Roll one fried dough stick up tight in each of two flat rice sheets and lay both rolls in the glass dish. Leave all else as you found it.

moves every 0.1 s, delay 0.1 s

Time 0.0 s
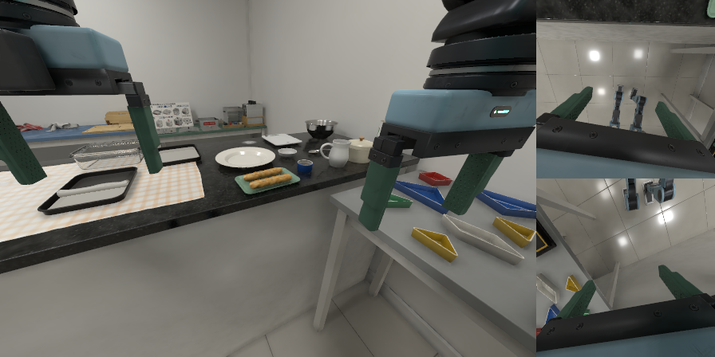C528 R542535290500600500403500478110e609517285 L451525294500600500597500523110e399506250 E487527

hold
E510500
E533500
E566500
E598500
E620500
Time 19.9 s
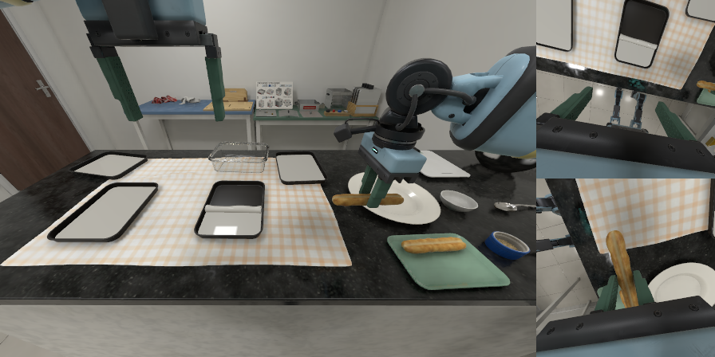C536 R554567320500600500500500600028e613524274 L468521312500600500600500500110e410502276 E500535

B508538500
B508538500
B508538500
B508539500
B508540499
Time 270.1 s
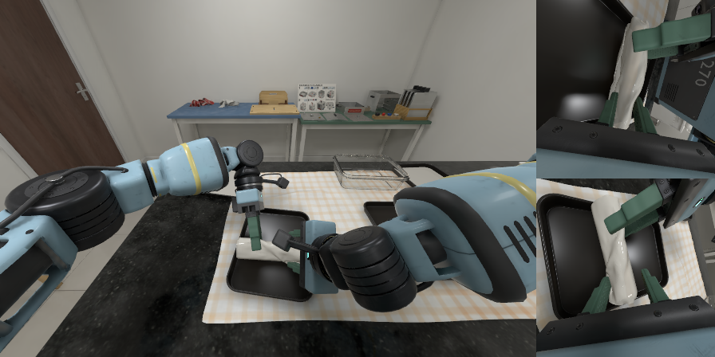C536 R514595309470575559507440580054e600521282 L494594309515571431494431428027e429549295 E500535

R499500500500500500497
L500500499
R500500500500500501497
hold
R500501501500500500497 L500500499
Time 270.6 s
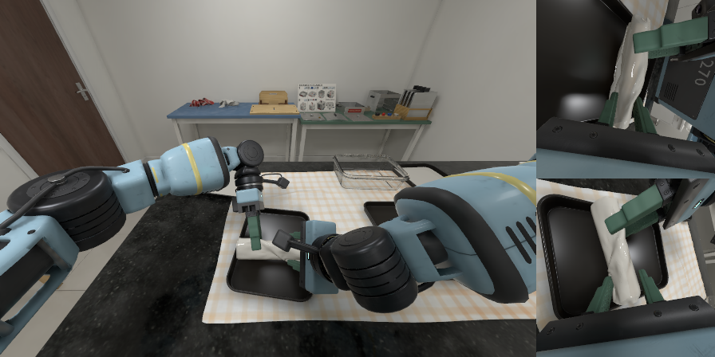C536 R514595309469575559507440580045e600520281 L494594309514571431494431428027e429549295 E500535

hold
R500500501500500500497
hold
R500500501
hold
hold
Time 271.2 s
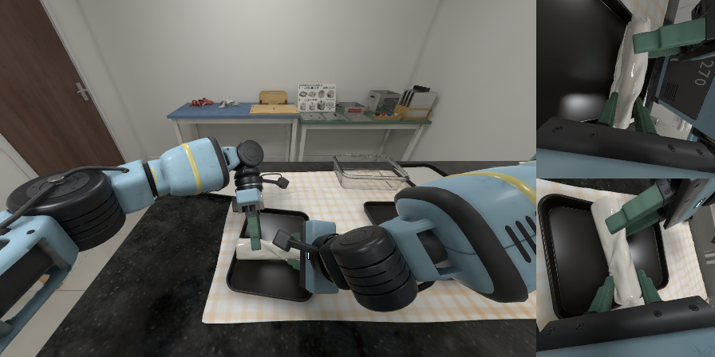C536 R514595309469575558507440580041e600520281 L494594309515571431494431428027e429549295 E500535

hold
L500499498500501499512
L500497497500501499529
R500500501501501500497 L499496500
R500500500500501500500 L499496504
R500501500495500500500 L499496505
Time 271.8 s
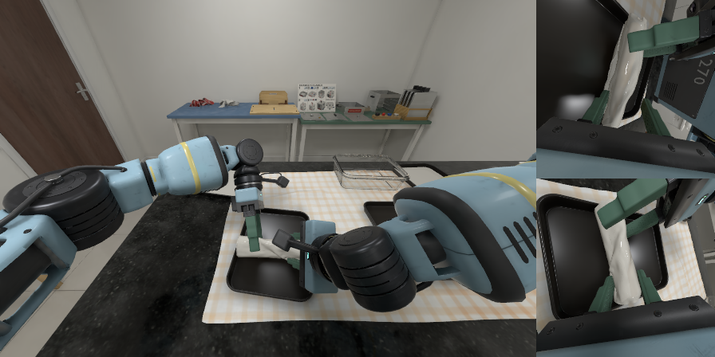C536 R514595309469575559507440580040e600520282 L493593309515571431493431428056e429548295 E500535

R500501500491500501500 L500495504
R501501500489500502500 L499495504
R501501500488500501500e504493495 L499495504
R500501501487500501500 L499496503
R499501501486500502500 L499496502501500500500
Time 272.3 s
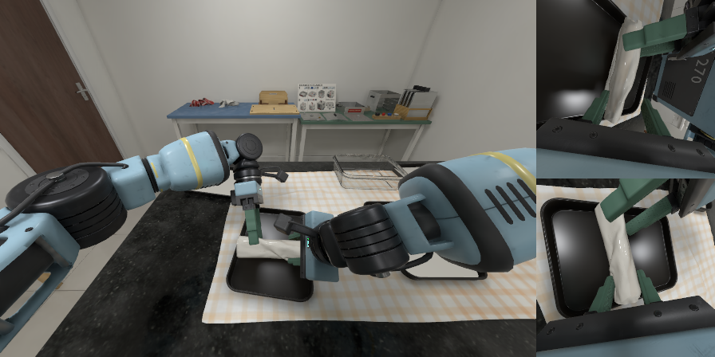C536 R514595309468584545508456589040e601518280 L493590311514571431493431428056e430547295 E500535

R500501501485500502500 L499497502505500500500
R500501501484500502500e501499500 L499497502509500499500
R500501500484500502500 L498497501511500499500
R500501500483500501500 L498497502511500499500
R501502500482500501500 L499498503511500499500
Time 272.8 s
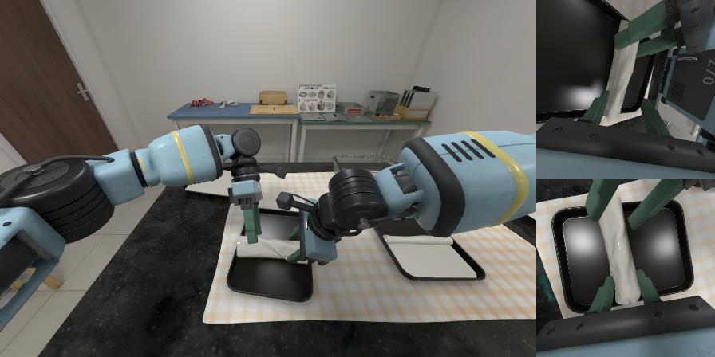C536 R514597310465592519510484598040e602519280 L492590312515579441492441419056e426544295 E500535

R500501501482500502500 L500496503511500498500
R500501501483500502500 L499496502511500499500e487486496
R500500501484499502500 L498496501511500499500
R500500500485499502500 L498495501511500499500
R500501500486500502500 L498496502510500499500
